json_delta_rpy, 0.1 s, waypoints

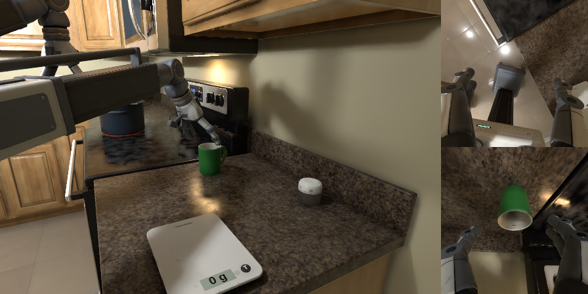R 814 -254 133, 45 -21 -87, 42 91 0, 111, tips 0 -65 146, 12 63 146, -12 63 146. L 594 55 275, 0 0 -100, 22 -97 0, 126, tips 0 75 145, 12 -74 147, -12 -74 147. Camera 42 -574 371, 90 30 -31, 32 -95 0

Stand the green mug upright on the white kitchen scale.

{"right": {"position": {"x": 7.0, "y": -1.6, "z": -21.6}, "grip": 0.83, "thumb": {"thumb_x": 0.0, "thumb_y": 5.0, "thumb_z": 0.0}, "index": {"index_x": 0.0, "index_y": -5.0, "index_z": 0.0}, "middle": {"middle_x": 0.0, "middle_y": -5.0, "middle_z": 0.0}}, "left": {"position": {"x": 0.9, "y": -0.6, "z": -1.0}, "rotation": {"roll": 0.3, "pitch": 0.1, "yaw": -0.5}}}
